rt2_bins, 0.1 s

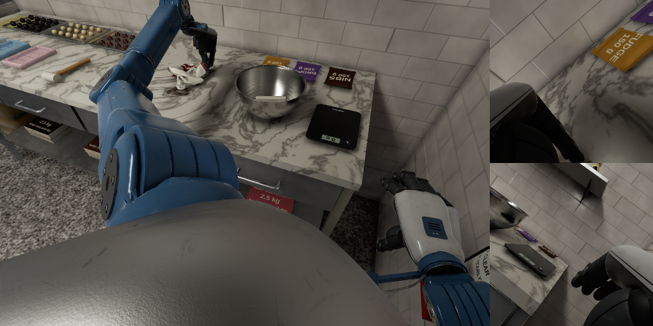R 524 245 59, 33 46 -82, 47 67 57, 136, tips 21 -15 175, 30 149 177, 6 149 178, -18 150 173, -40 147 146. L 349 1133 73, 2 1 -100, -78 -62 -2, 0, tips 22 -55 178, 25 -75 179, 9 -64 89, -14 -61 79, -31 -59 72. Camera 85 80 594, 26 62 -74, 92 -38 0

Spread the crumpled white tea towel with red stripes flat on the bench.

0 128 128 128 128 128 128 0 128 128 128 128 128 128 128 128 128 128 128 128 128 128 128 129 126 145 131 124 131 255 128 128 128 128 128 128 128 128 128 128 128 128 128 128 128
